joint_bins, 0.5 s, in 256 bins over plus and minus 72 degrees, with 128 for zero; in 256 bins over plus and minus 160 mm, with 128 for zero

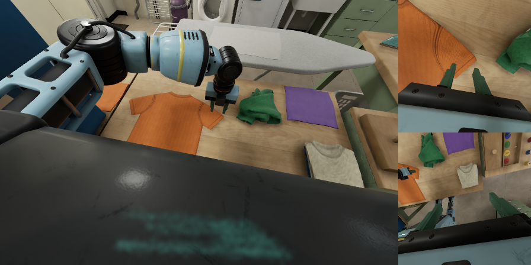R joints 16 135 32 82 134 -111 17, 386 -415 1327, 0 0 -100, 0 -100 0, 110. L joints 112 9 -103 80 91 -76 70, 514 2 866, 0 0 -100, -1 -100 0, 40. Torso joints 431. Base. Head 11 63. Camera 163 12 1321, 45 9 -89, 20 -98 0

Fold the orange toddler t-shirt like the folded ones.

128 128 128 128 128 128 128 255 127 128 128 127 127 129 128 92 128 128 128 128 128 128
